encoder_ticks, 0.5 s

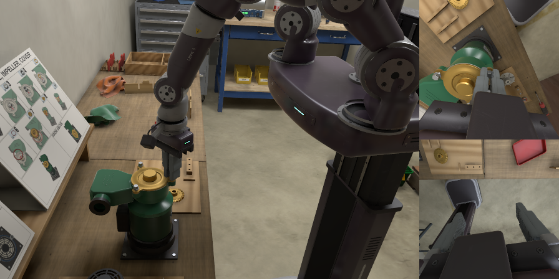R joints 43 1 25 124 0 30 -43, 256 -373 391, 0 0 -100, 0 -100 0, 94. L joints -25 42 31 83 0 24 -118, 430 14 220, -1 0 -100, -60 80 1, 9. Torso joints 911. Base. Camera 531 716 732, -23 -83 -50, -97 23 6
2540,2061,2329,3463,2047,2388,1557,94,1762,2524,2402,2994,2053,2324,701,9,911,0,0,2048

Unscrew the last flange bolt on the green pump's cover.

2540,2062,2329,3462,2047,2388,1557,94,1761,2523,2403,2994,2051,2324,1460,0,911,0,0,2048
